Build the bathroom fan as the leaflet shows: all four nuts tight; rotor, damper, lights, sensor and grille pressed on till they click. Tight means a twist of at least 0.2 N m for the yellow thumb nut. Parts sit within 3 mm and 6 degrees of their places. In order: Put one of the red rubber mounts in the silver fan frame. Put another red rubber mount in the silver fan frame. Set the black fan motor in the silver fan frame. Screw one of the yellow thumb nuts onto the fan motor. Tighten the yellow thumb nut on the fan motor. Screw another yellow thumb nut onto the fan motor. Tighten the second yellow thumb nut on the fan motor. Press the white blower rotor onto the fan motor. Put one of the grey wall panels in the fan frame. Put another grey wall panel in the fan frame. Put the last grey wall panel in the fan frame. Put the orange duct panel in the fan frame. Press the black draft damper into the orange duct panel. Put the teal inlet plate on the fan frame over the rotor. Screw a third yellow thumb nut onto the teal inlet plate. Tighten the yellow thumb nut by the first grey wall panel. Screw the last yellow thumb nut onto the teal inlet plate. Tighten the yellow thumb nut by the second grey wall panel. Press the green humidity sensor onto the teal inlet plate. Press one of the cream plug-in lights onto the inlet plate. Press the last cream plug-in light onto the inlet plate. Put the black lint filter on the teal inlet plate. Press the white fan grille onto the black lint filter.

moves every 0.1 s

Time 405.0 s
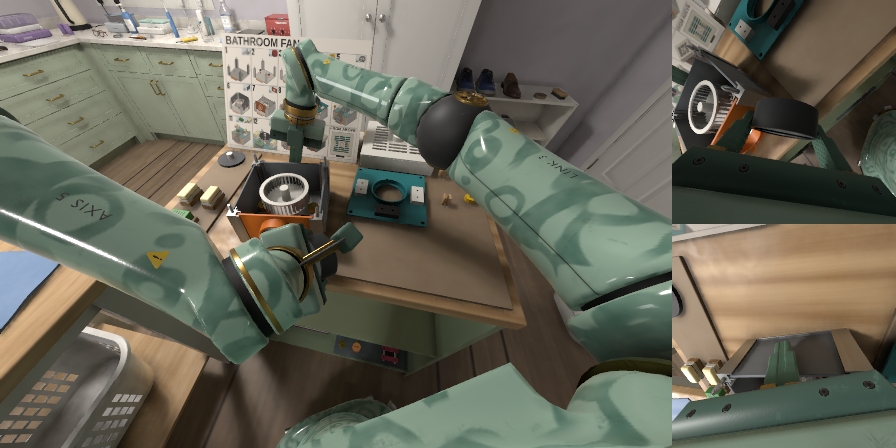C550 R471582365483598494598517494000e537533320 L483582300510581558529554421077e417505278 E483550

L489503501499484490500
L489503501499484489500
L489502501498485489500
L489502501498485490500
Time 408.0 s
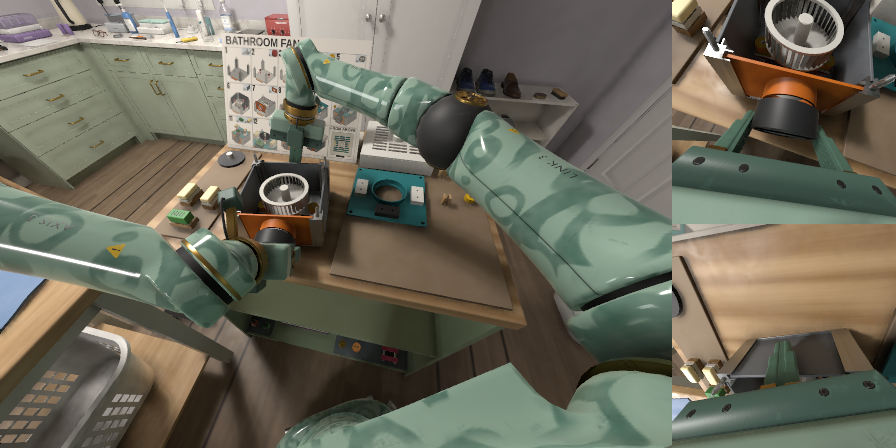C550 R471582365483598494598517494000e537533320 L468589305507581558599500488077e399518273 E483550

L500500503
L500500503
L500499503
L501500503
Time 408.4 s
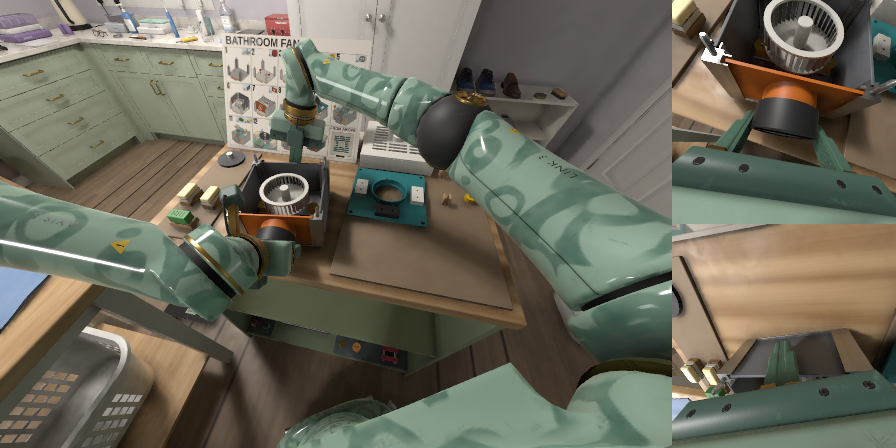C550 R471582365483598494598517494000e537533320 L468589306507581558599500488077e399519273 E483550

L500500503
L500499503
L500499502
hold
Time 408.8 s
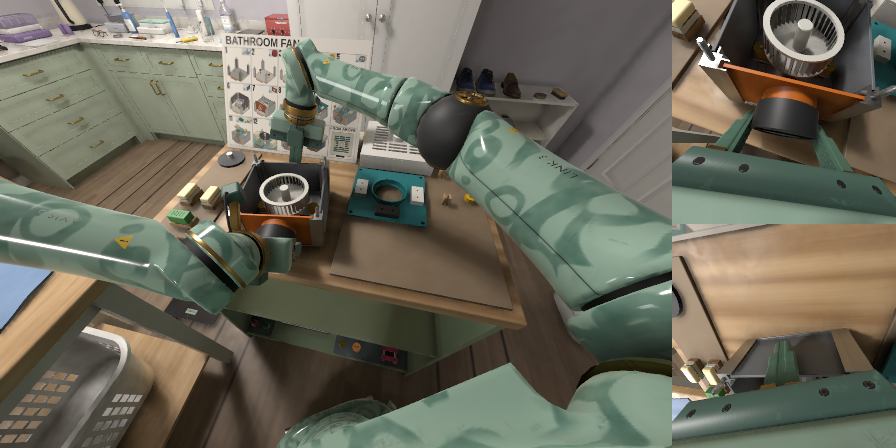C550 R471582365483598494598517494000e537533320 L468589307507581558599500488077e399519273 E483550

L501500501
hold
L500499500
hold
hold
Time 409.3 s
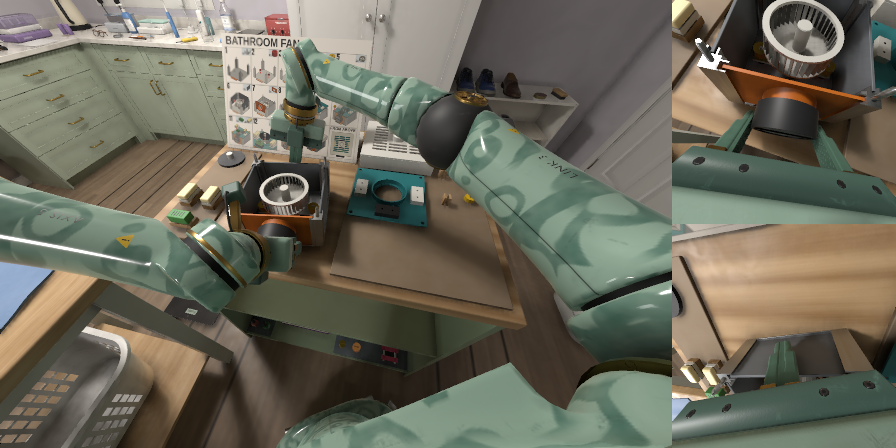C550 R471582365483598494598517494000e537533320 L468589308507581558599500488077e399519273 E483550

L500499501
L501499503
L501500505
L501500505
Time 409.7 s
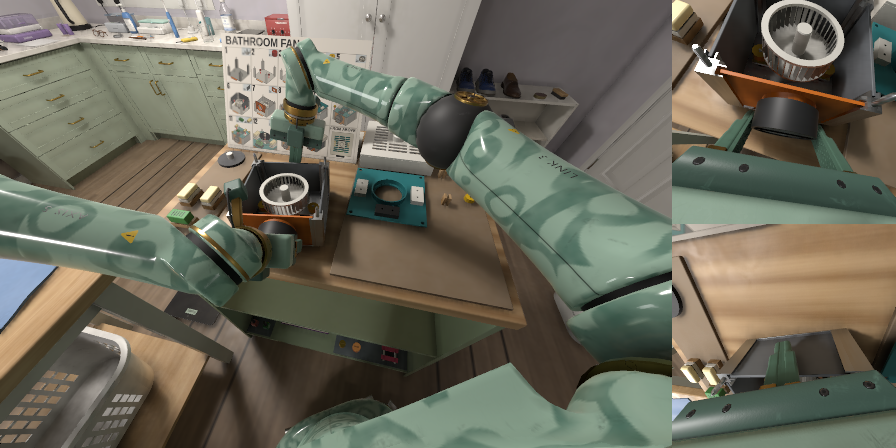C550 R471582365483598494598517494000e537533320 L468589310507581558599500488077e399519273 E483550

L501499505
L501499504
L501499503
R500499499 L501499502
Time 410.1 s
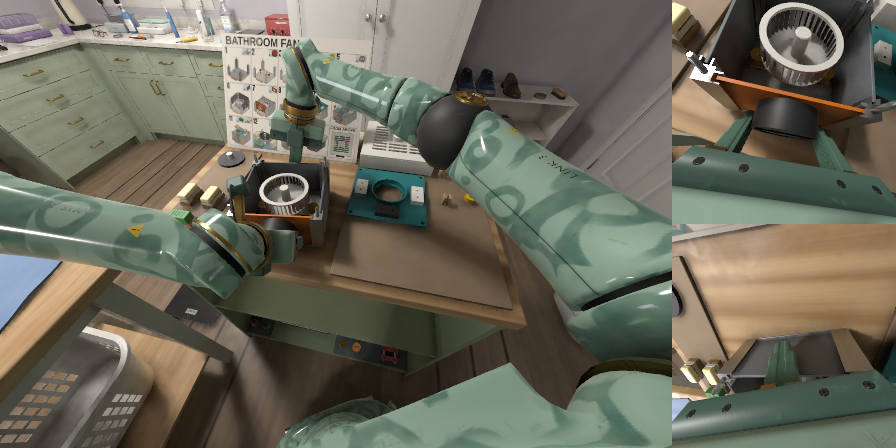C550 R471582365483598494598517494000e537533320 L469589311507581558599500488077e399519274 E483550

R500499498 L501499502
R500499497 L501499503
R501500497 L501499504
R501500497 L501500505
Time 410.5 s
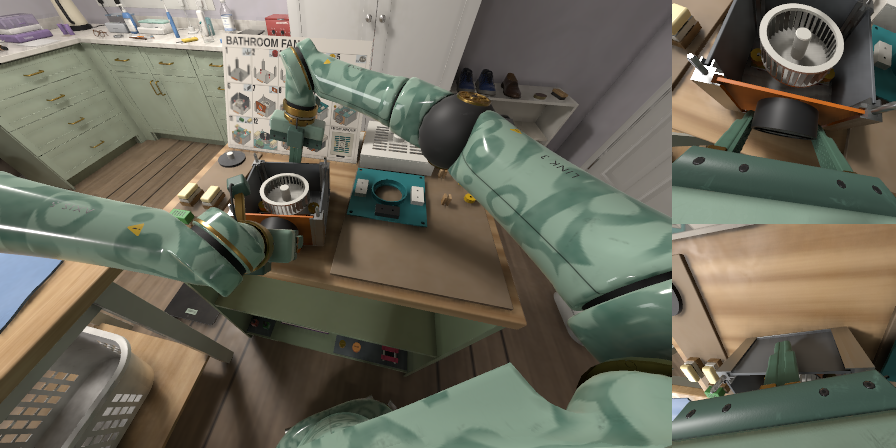C550 R471582365483598495598517494000e538533320 L469589312507581558599500488077e400520274 E483550

R500500496 L501500506
R499500495 L501500507
R499500494 L501500508
R499500493 L501500510
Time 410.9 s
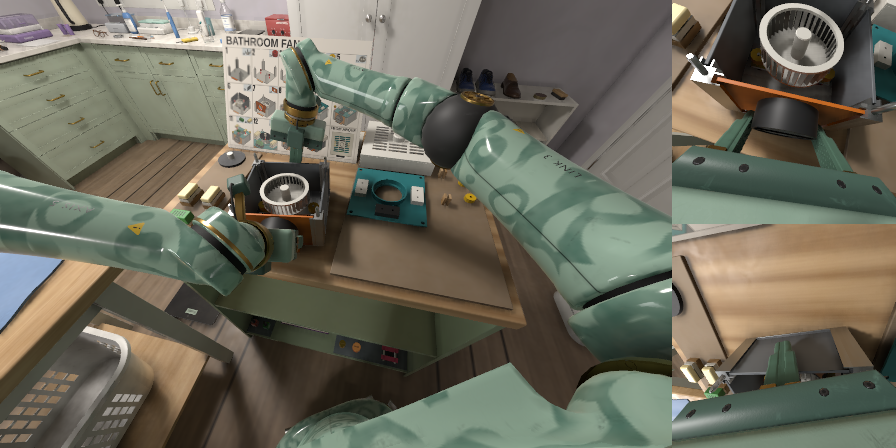C550 R471581365483598496598517494000e539533320 L469589312507581558599500488077e400520274 E483550

R499500492 L501501511
R498501491498499500500 L501501512
R498501490
L501502513
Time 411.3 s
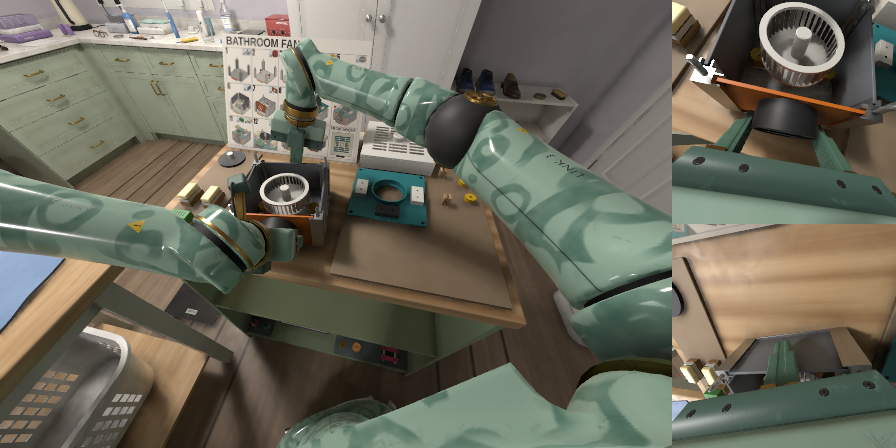C550 R472581365483599498598517494000e540533321 L469589312507582557599500488077e400520274 E483550

R498501489
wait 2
R498501491 L501501512
R498501493 L501501510
R498501494 L501501508
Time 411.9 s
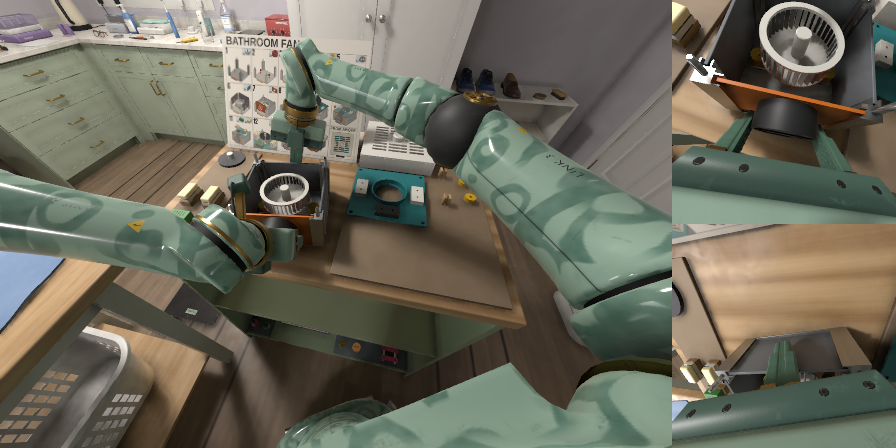C550 R472581365483599497598517494000e540533321 L469589312507582557599500488077e400519274 E483550

R499501496 L501500506
R499501498 L501500504
R500501499 L501500503
R500500501
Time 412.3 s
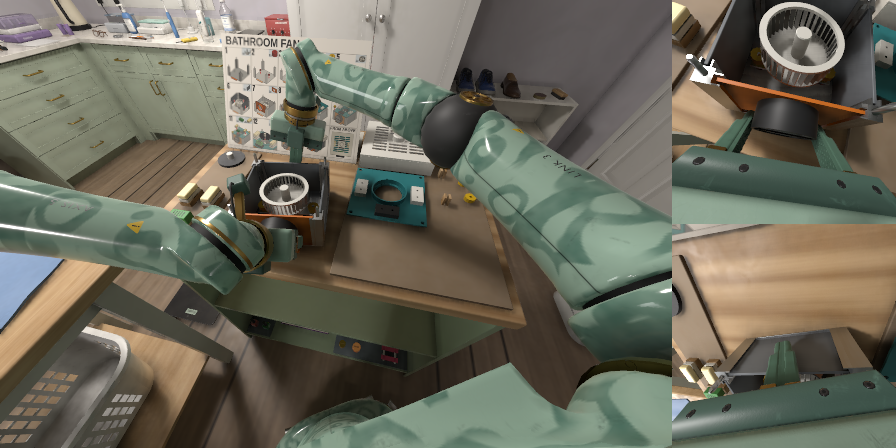C550 R472582364483598495598517494000e538533320 L468589311507582557599500488077e399519274 E483550

R500500502 L501499502
hold
R501500501
hold
hold
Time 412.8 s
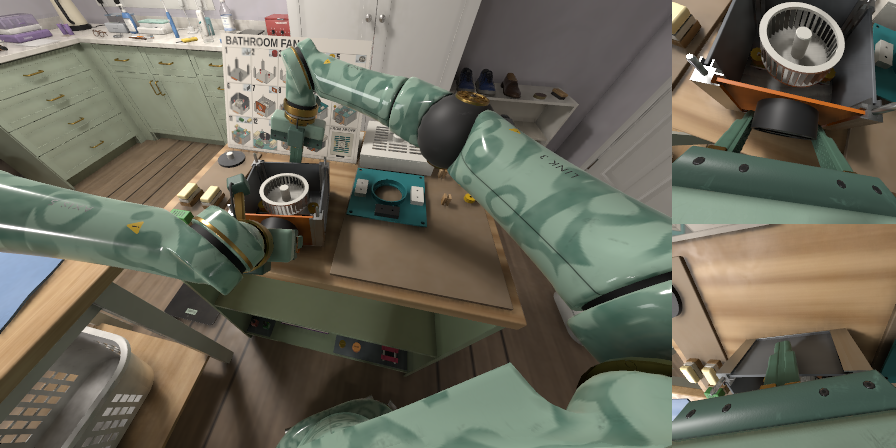C550 R471582365483598494598517494000e537533320 L468589311507582557599500488077e399520274 E483550

L501499502502500500509
hold
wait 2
L501499501500500500509
hold
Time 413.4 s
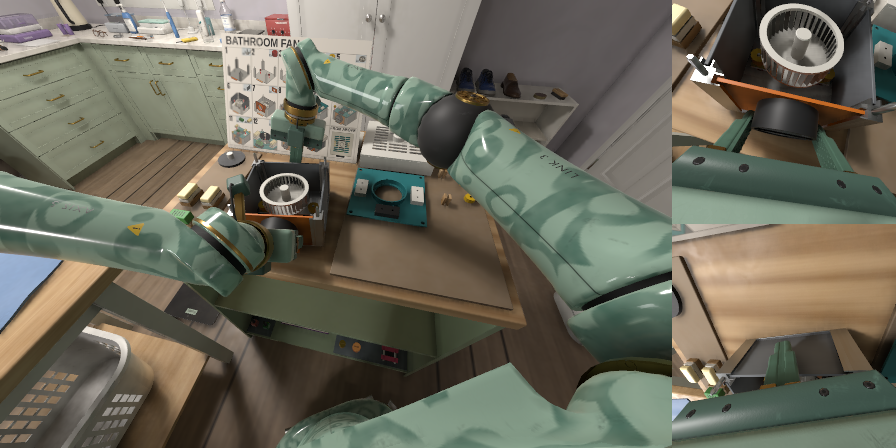C550 R471582365483598494598517494000e537533320 L469589311507581558599500488078e399520274 E483550

hold
L501499501501500500500
L501499500
L501499499
hold
L500499498
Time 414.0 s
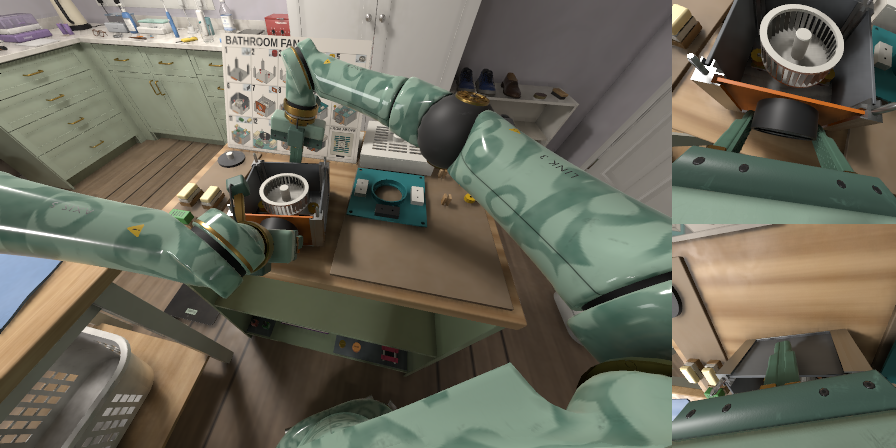C550 R471582365483598494598517494000e537533320 L469589311507581558599500488078e400520274 E483550

hold
L500499497
L501500497
hold
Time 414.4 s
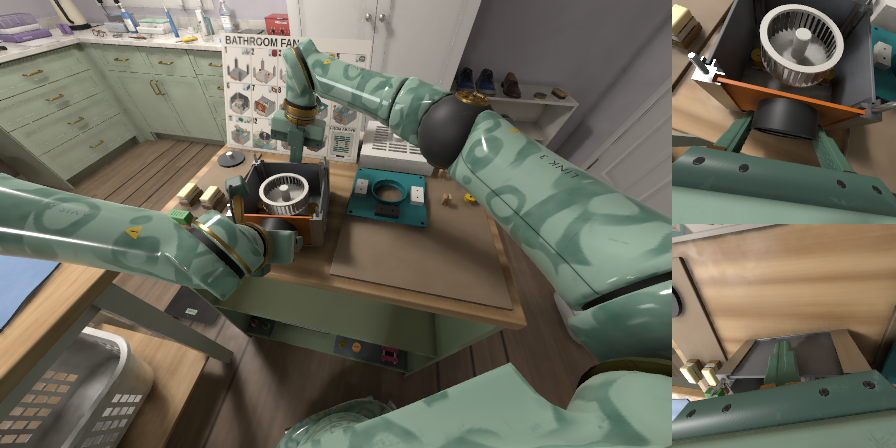C550 R471582365483598494598517494000e537533320 L468589311507581559599500488078e399520273 E483550

hold
L500499498
hold
L500499499
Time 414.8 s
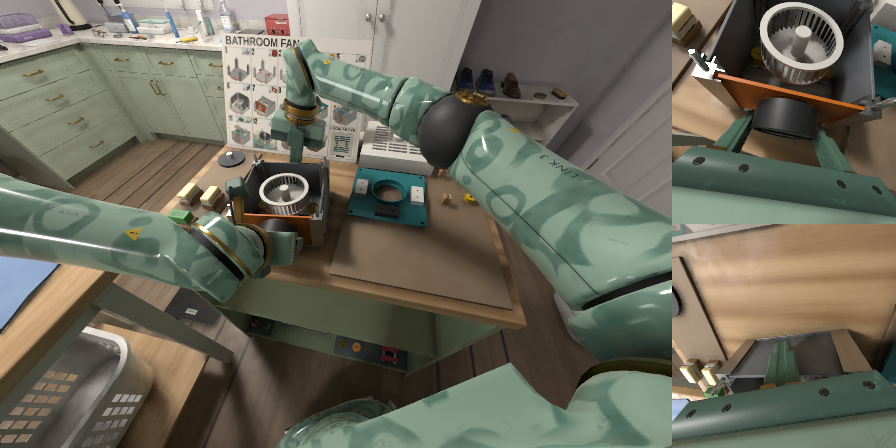C550 R471582365483598494598517494000e537533320 L468589310507581558599500488078e399520274 E483550

L500499498
hold
hold
hold
L500500499500500500490
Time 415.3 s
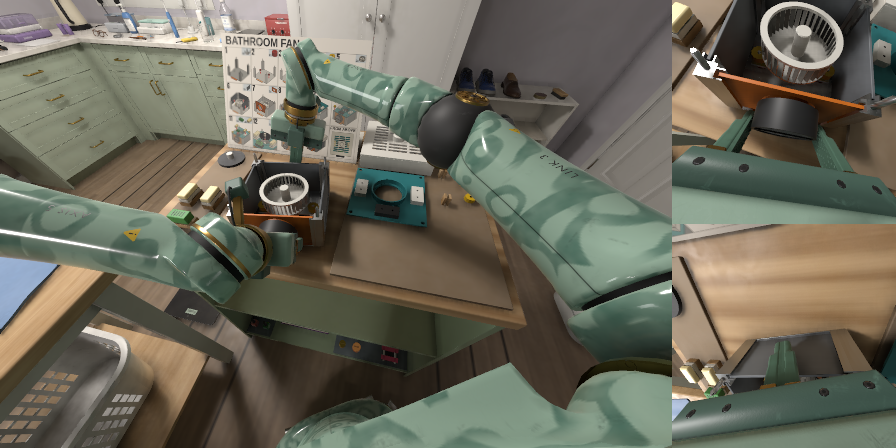C550 R471582365483598494598517494000e537533320 L468589310507581558599500488078e399520274 E483550

hold
hold
L500499500
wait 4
L500500497e501496500
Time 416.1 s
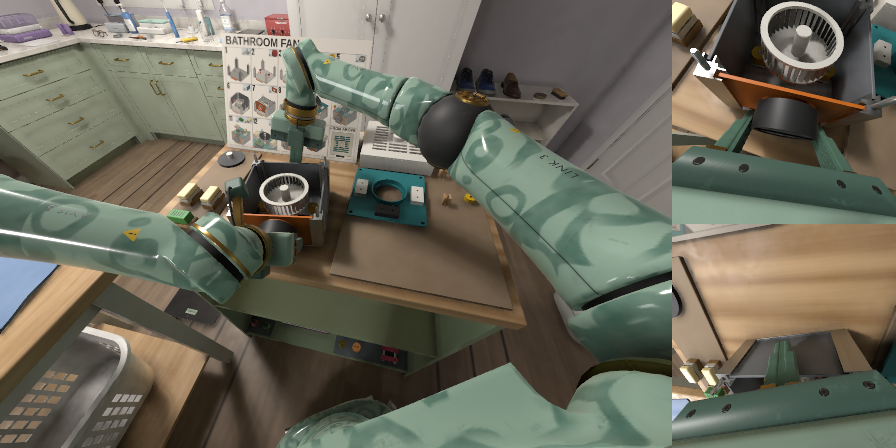C550 R471582365483598494598517494000e537533320 L468589310507581558599500488077e399520274 E483550

L500500493
L500499489
L499499486
L499500486
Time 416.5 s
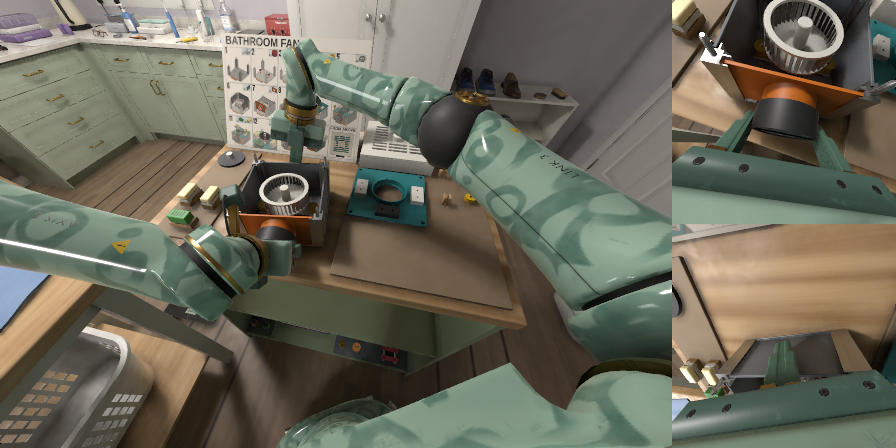C550 R471582365483598494598517494000e537533320 L468589306507581558599500488077e399518273 E483550

L499500487
L500499489
L500499492
L501500497
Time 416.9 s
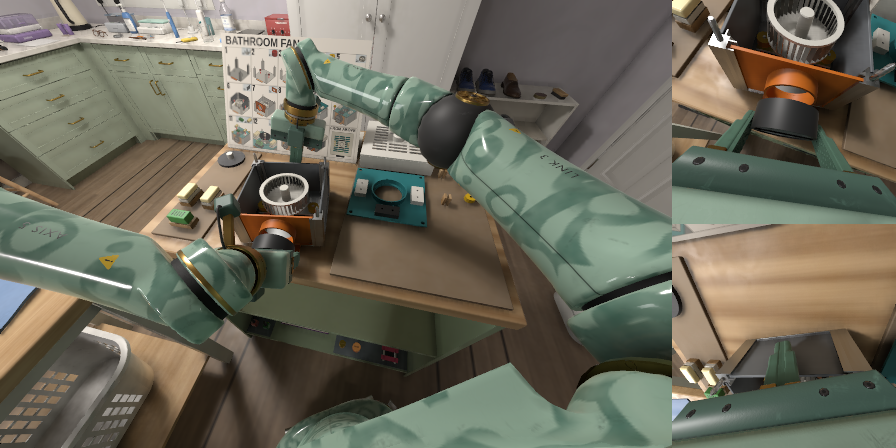C550 R471582365483598494598517494000e537533320 L468589302507581558599500488077e399518273 E483550

L501500502
L501500506
L501500507
L501499506
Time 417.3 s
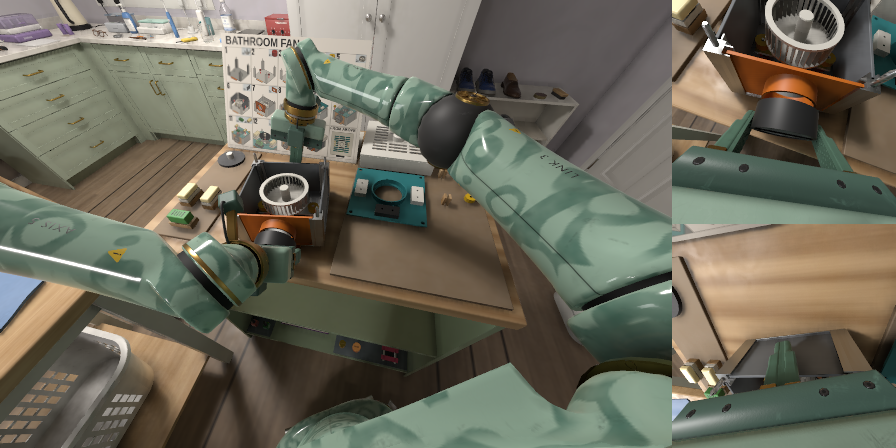C550 R471582365483598494598517494000e537533320 L468589304507581558599500488077e399518273 E483550

L500499504
L500499502
hold
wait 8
L500500500
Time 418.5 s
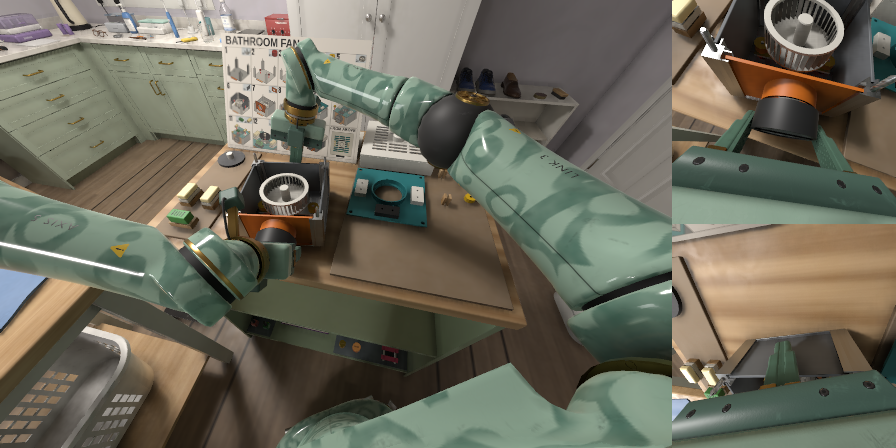C550 R471582365483598494598517494000e537533320 L468589305507581558599500488077e399518273 E483550

L500500501
L500499502
L501499503
L500499503
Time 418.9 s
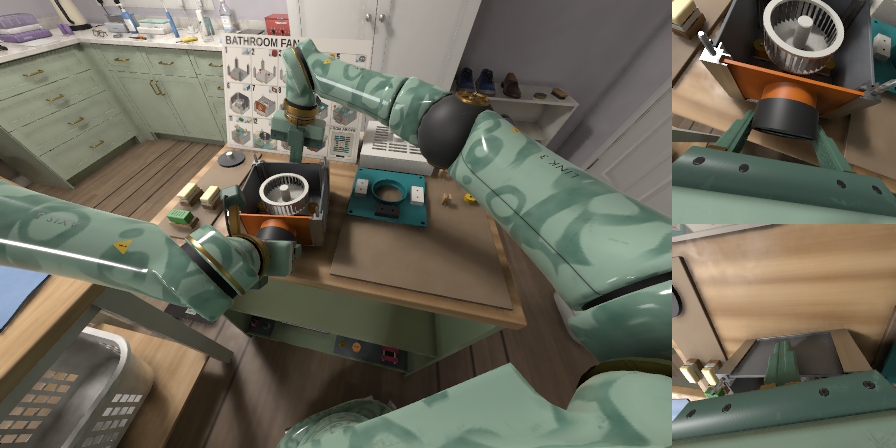C550 R471582365483598494598517494000e537533320 L468589306507581558599500488077e399518273 E483550

L500499503
L500499503
hold
hold
hold
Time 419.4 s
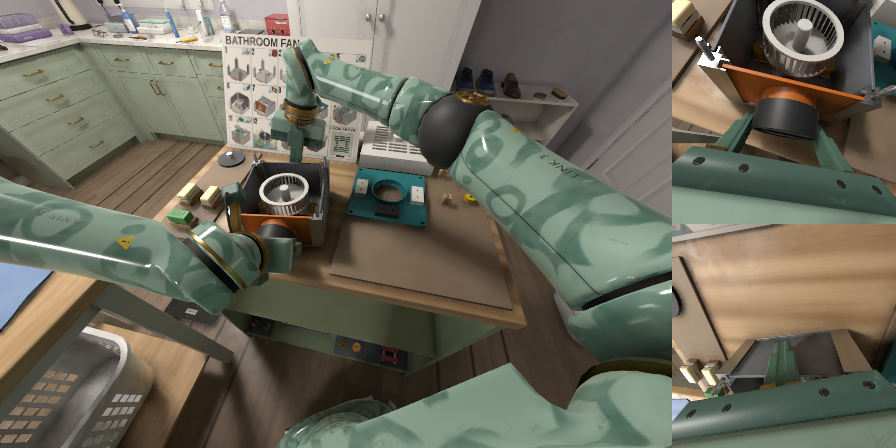C550 R471582365483598494598517494000e537533320 L468589307507581558599500488077e399519273 E483550

L501499501
L501499503
L501500505
L501500505
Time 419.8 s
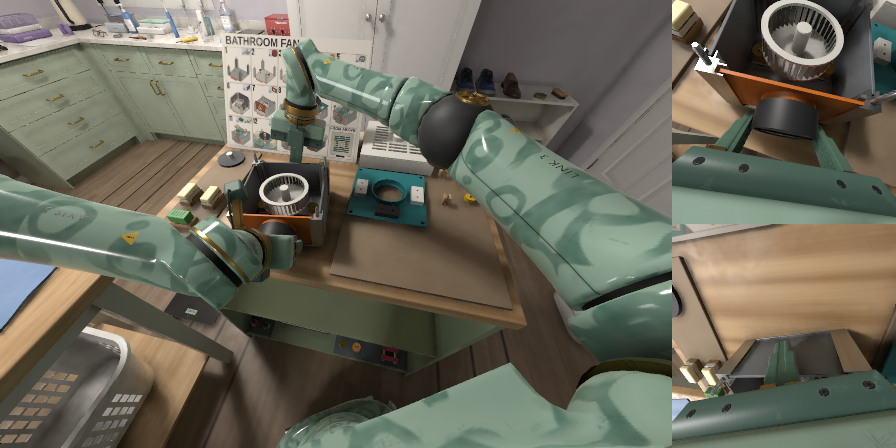C550 R471582365483598494598517494000e537533320 L468589309507581558599500488077e400519274 E483550

L501499505
L501499504
R500499499 L500499503
R500499498 L500499502
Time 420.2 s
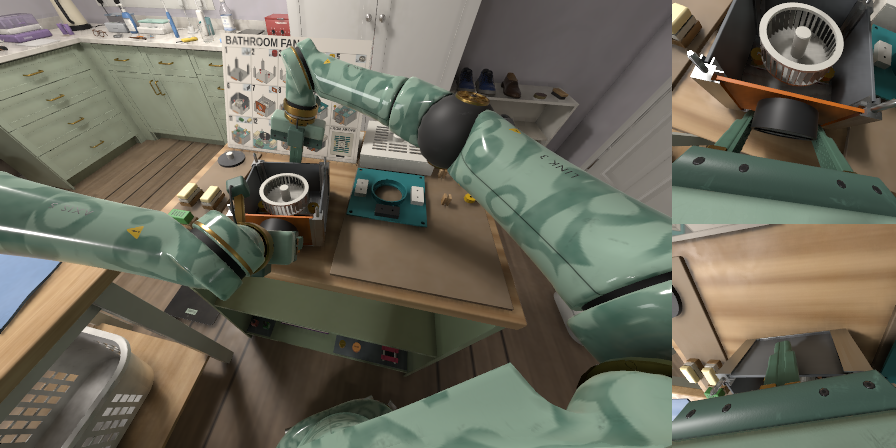C550 R471582365483598494598517494000e537533320 L469589311507581558599500488077e400519274 E483550

R500499497 L500499502
L501499502
R500499498 L501499503
R500499497 L501500504
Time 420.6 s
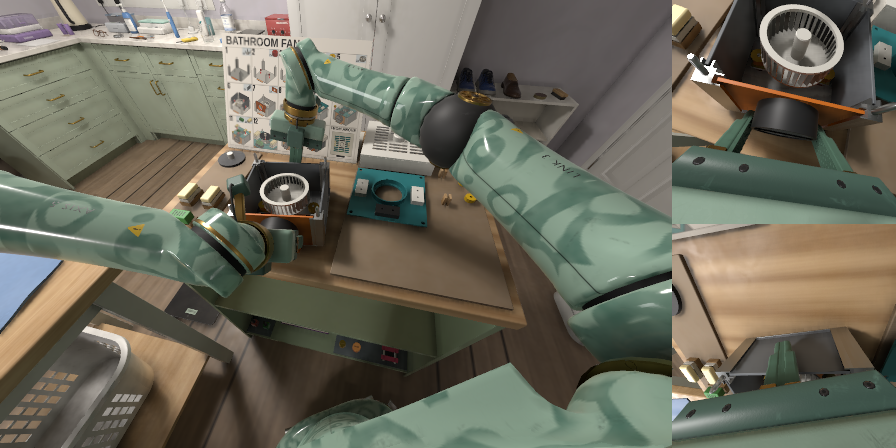C550 R471582364483598495598517494000e538533320 L469589312507581558599500488077e400519274 E483550

R501500496 L501500505
R500500495 L501500506
L501501507
R498500494 L501501508
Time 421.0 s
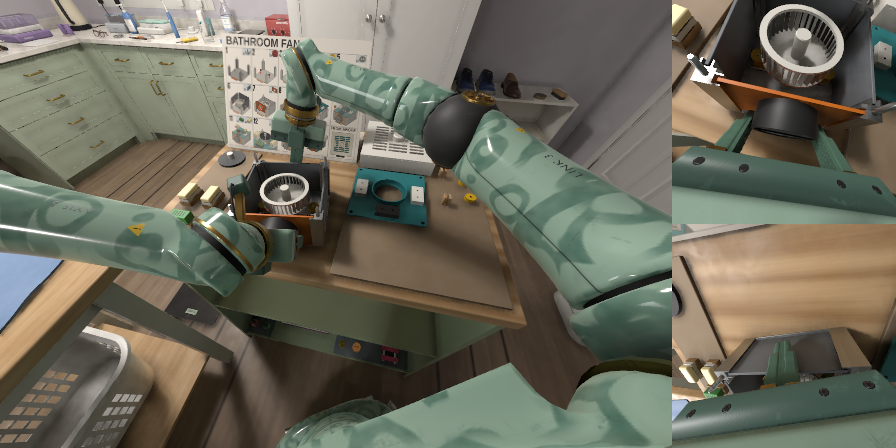C550 R472581364483598496598517494000e539533321 L469589312507581558599500488077e400519274 E483550

R498500493 L501501509
R498500492 L501501510
R498501491
L501501511
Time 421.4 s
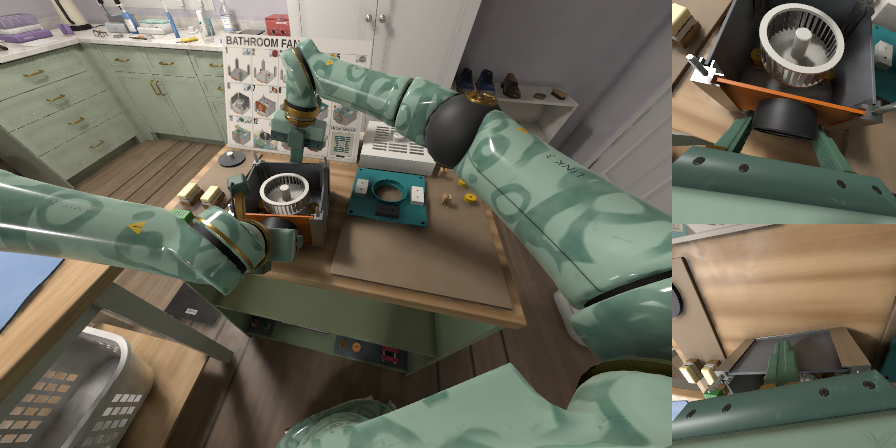C550 R472581364483599498598517494000e540533321 L469589312507581558599500488077e400519274 E483550

hold
R498501491
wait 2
R498501492 L501501510
R498501494 L501501508
R498501495 L501501507
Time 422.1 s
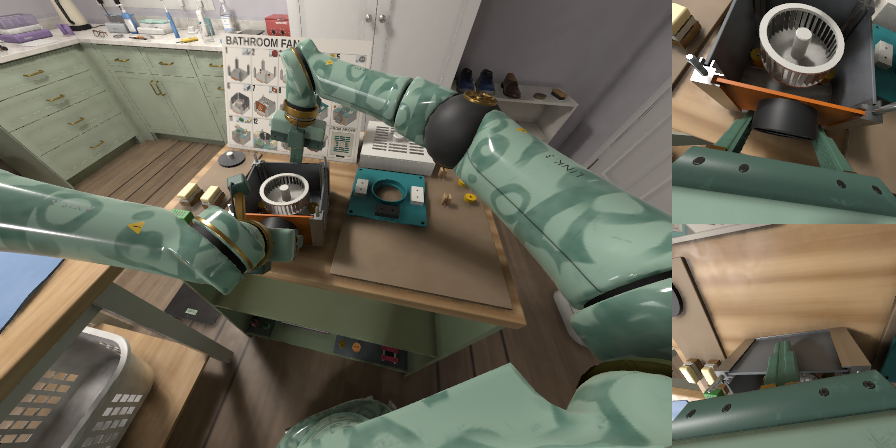C550 R472581364483599497598517494000e540533321 L469589312507581558599500488077e400519274 E483550

R498500496 L501501506
R498500498 L501500504
R499500499 L501500503
R500500500 L501500502
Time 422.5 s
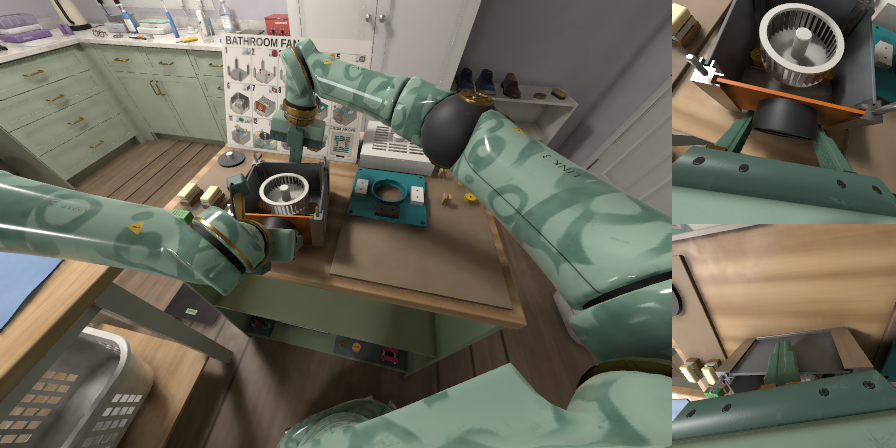C550 R471581364483598495598517494000e538533320 L469589312507581558599500488077e400519274 E483550

R500500501
L501500501
R501500501
R501499501
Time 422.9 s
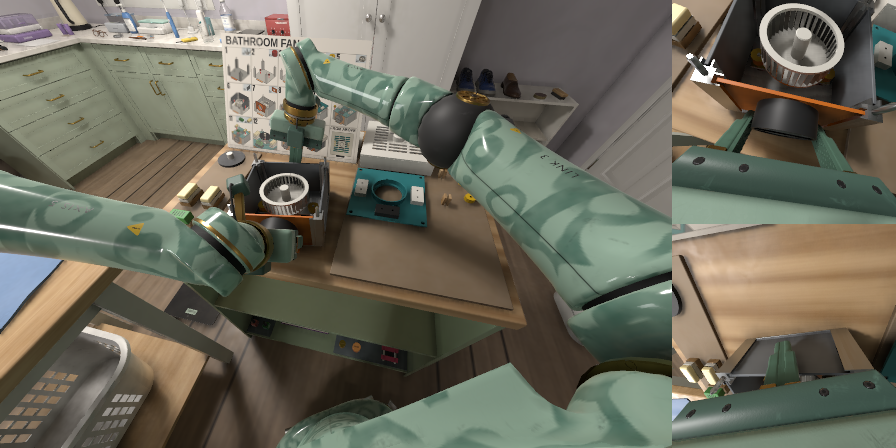C550 R471582365483598494598517494000e537533320 L469589311507581558599500488077e400519274 E483550

hold
hold
hold
L500500501501500500509
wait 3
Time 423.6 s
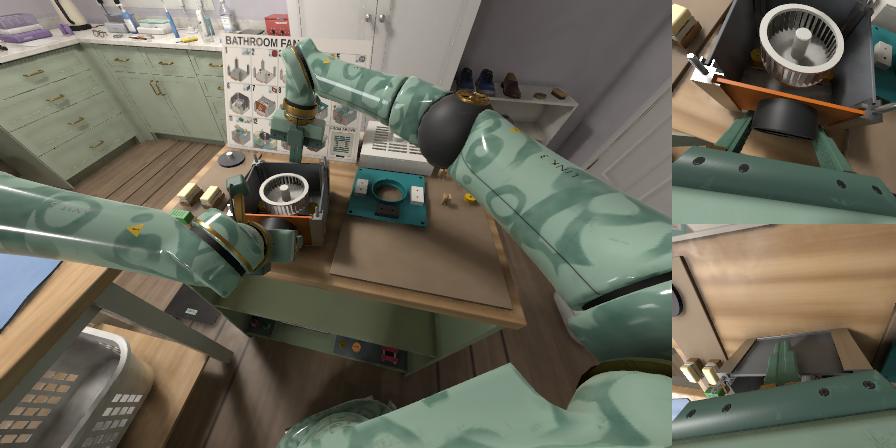C550 R471581365483598494598517494000e537533320 L468589311507581558599500488077e399519274 E483550

hold
hold
L501500501500500500509
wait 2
L500500500
hold
L500500499
L501500498
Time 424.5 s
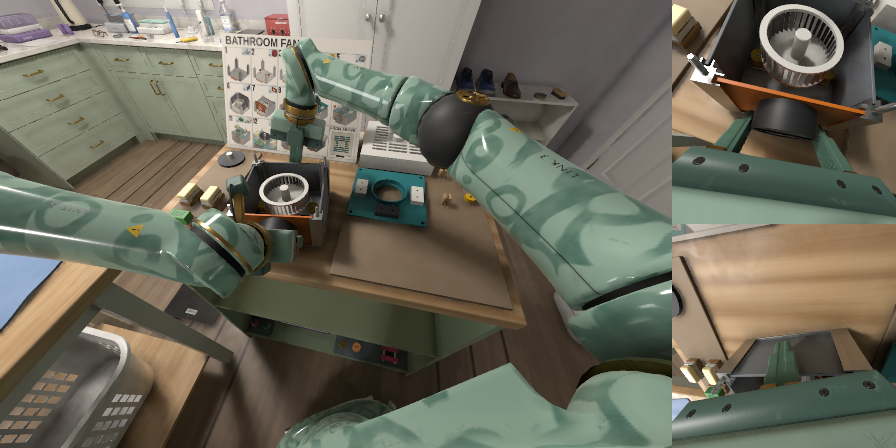C550 R471582365483598494598517494000e537533320 L468589311507581558599500488078e399519274 E483550

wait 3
L500500498
L500500497
hold
hold
L501500498500500500514
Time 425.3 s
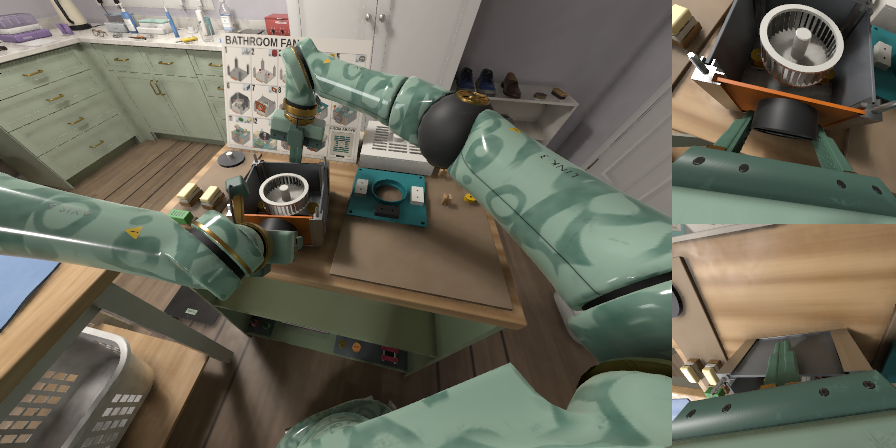C550 R471582365483598494598517494000e537533320 L468589311507581559599500488078e399519273 E483550

L501499498500500500512
R500496499 L500496497
R500492500 L500493495
R500486500 L500489490
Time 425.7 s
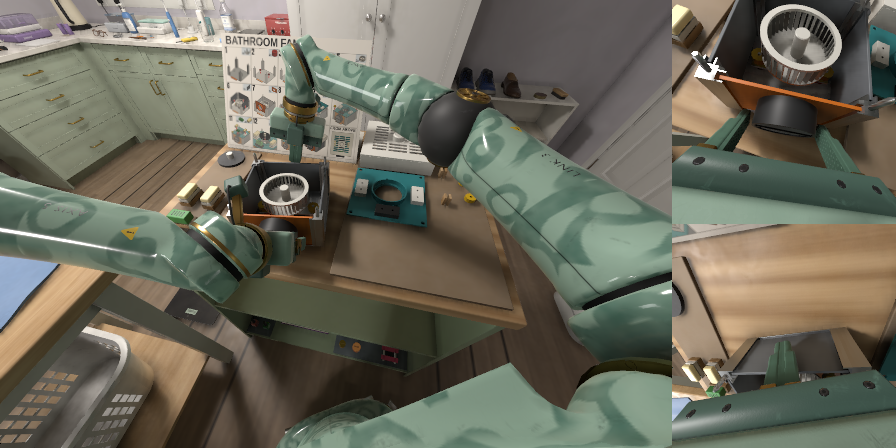C550 R471580365483598494598517494000e537532320 L469588310507581559599500488090e399518273 E483550

R501480500 L498485486499500500500
R501472501 L490480486497500500500
R502467501500500500514 L480478488494501501495
R508467500500497499509 L471480492491502501500
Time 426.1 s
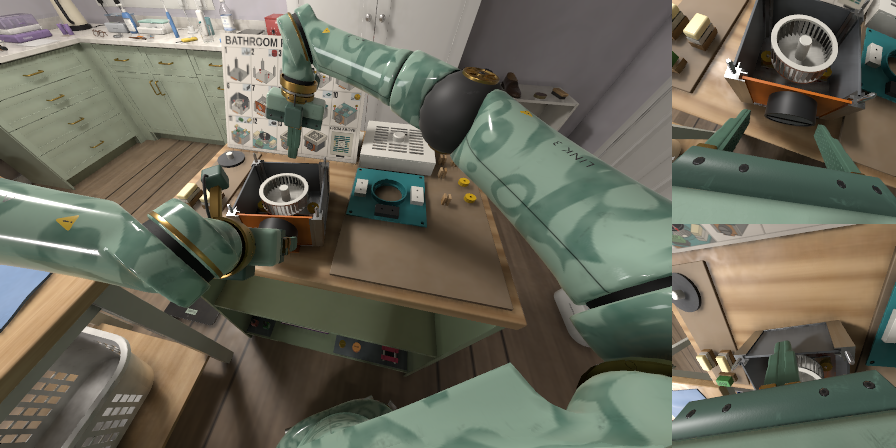C550 R472569366483598494598517494007e535525319 L464580304507583555599500487085e394512268 E483550

R518473498501494498515 L465483496490502501497
R529484495502492497500 L463484499489502501500
R536494492502490497518 L463485499489502502497
R539499490502488497500 L464484499489502502500
